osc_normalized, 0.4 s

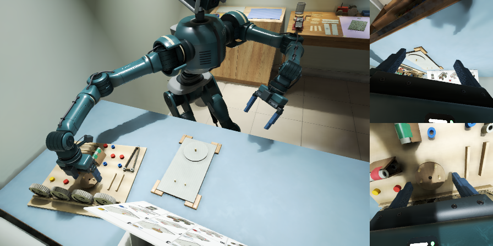R 222 -755 48, 0 -1 -100, 75 67 -1, 90. L 485 -107 127, -10 -56 -82, 98 -18 0, 110. Base. Camera 825 -676 712, -61 40 -69, 61 79 -9

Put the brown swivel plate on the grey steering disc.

[-0.017, -0.003, -0.106, 0.000, 0.000, 0.000, -0.64, 0.000, 0.000, 0.000, 0.000, 0.000, 0.000, -1.00, 0.000, 0.000, 0.000]
